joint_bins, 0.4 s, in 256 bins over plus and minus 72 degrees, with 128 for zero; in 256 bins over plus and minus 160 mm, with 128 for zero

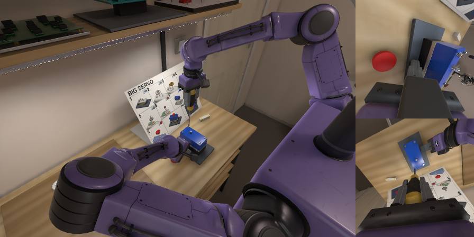R joints 148 3 42 87 0 -84 76, 482 -22 1107, 0 0 -100, 12 99 0, 30. L joints 118 39 38 121 -49 -17 52, 418 46 889, 7 -63 -77, 8 -77 64, 0. Torso joints 750. Base. Camera 108 388 1523, 54 -49 -68, -67 -75 1

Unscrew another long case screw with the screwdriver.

138 112 111 128 152 132 198 55 128 128 128 128 128 128 128 1 129 128 128 128
